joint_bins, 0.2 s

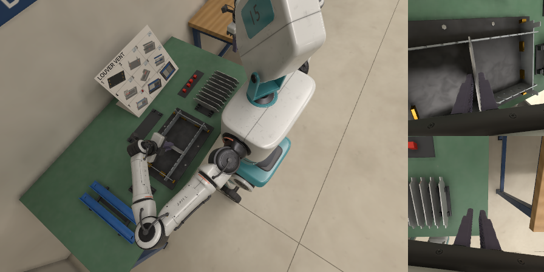R joints 125 72 -114 110 -77 96 41, 399 -370 153, 0 0 -100, -8 -100 0, 14. L joints 112 86 -120 122 -72 67 35, 354 284 51, 4 -43 -90, 9 -90 43, 13. Torso joints 360. Base. Camera -31 382 929, 29 -26 -92, -78 -62 -7

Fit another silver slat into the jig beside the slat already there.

128 128 128 128 128 128 128 28 131 131 132 127 131 135 127 26 128 128 128 128
